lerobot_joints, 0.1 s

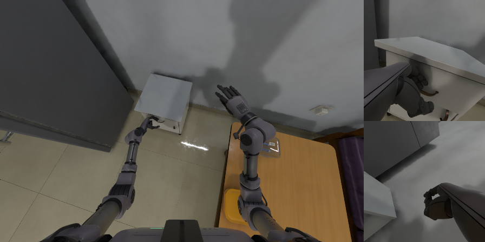R joints -2 11 130 37 -52 -34, 527 -212 388, 67 16 -73, 56 54 63, 25, tips 28 82 92, 26 108 124, 5 135 117, -16 106 122, -40 102 103. L joints 5 6 74 57 -35 1, 530 185 72, 21 -74 -64, -96 -27 0, 39, tips 15 -20 125, 23 -74 126, 5 -74 126, -11 -40 66, -27 -38 60. Torso joints 137. Base. Head 0 69. Camera 216 0 927, 36 0 -93, 0 -100 0
{"right_j1.pos": -1.6, "right_j2.pos": 11.3, "right_j3.pos": 129.9, "right_j4.pos": 37.0, "right_j5.pos": -51.8, "right_j6.pos": -34.4, "right_grip.pos": 26, "right_thumb_x.pos": 28.3, "right_thumb_y.pos": 81.7, "right_thumb_z.pos": 92.0, "right_index_x.pos": 26.2, "right_index_y.pos": 107.7, "right_index_z.pos": 123.6, "right_middle_x.pos": 5.0, "right_middle_y.pos": 135.0, "right_middle_z.pos": 116.9, "right_ring_x.pos": -16.1, "right_ring_y.pos": 106.2, "right_ring_z.pos": 121.5, "right_little_x.pos": -39.7, "right_little_y.pos": 102.0, "right_little_z.pos": 103.2, "left_j1.pos": 5.1, "left_j2.pos": 5.8, "left_j3.pos": 73.6, "left_j4.pos": 56.7, "left_j5.pos": -35.1, "left_j6.pos": 0.6, "left_grip.pos": 41, "left_thumb_x.pos": 14.7, "left_thumb_y.pos": -19.8, "left_thumb_z.pos": 124.6, "left_index_x.pos": 22.9, "left_index_y.pos": -74.4, "left_index_z.pos": 126.0, "left_middle_x.pos": 5.0, "left_middle_y.pos": -74.1, "left_middle_z.pos": 125.8, "left_ring_x.pos": -11.3, "left_ring_y.pos": -40.1, "left_ring_z.pos": 65.6, "left_little_x.pos": -27.1, "left_little_y.pos": -37.8, "left_little_z.pos": 59.5, "t1.pos": 137.4, "forward.pos": 0.0, "left.pos": 0.0, "turn_left.pos": 0.0, "pan.pos": 0.1, "tilt.pos": 68.8}

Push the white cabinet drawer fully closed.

{"right_j1.pos": -1.5, "right_j2.pos": 11.4, "right_j3.pos": 129.8, "right_j4.pos": 37.1, "right_j5.pos": -51.9, "right_j6.pos": -34.4, "right_grip.pos": 23, "right_thumb_x.pos": 27.9, "right_thumb_y.pos": 83.3, "right_thumb_z.pos": 90.1, "right_index_x.pos": 25.5, "right_index_y.pos": 105.7, "right_index_z.pos": 124.2, "right_middle_x.pos": 5.0, "right_middle_y.pos": 134.3, "right_middle_z.pos": 116.9, "right_ring_x.pos": -16.6, "right_ring_y.pos": 106.8, "right_ring_z.pos": 122.0, "right_little_x.pos": -39.7, "right_little_y.pos": 102.0, "right_little_z.pos": 103.2, "left_j1.pos": 5.5, "left_j2.pos": 5.8, "left_j3.pos": 73.2, "left_j4.pos": 56.7, "left_j5.pos": -35.1, "left_j6.pos": 0.4, "left_grip.pos": 42, "left_thumb_x.pos": 14.7, "left_thumb_y.pos": -19.9, "left_thumb_z.pos": 124.6, "left_index_x.pos": 22.8, "left_index_y.pos": -75.4, "left_index_z.pos": 125.2, "left_middle_x.pos": 5.0, "left_middle_y.pos": -75.7, "left_middle_z.pos": 125.4, "left_ring_x.pos": -11.4, "left_ring_y.pos": -40.1, "left_ring_z.pos": 65.7, "left_little_x.pos": -27.4, "left_little_y.pos": -37.7, "left_little_z.pos": 59.1, "t1.pos": 137.4, "forward.pos": 0.0, "left.pos": 0.0, "turn_left.pos": 0.0, "pan.pos": 0.2, "tilt.pos": 68.8}
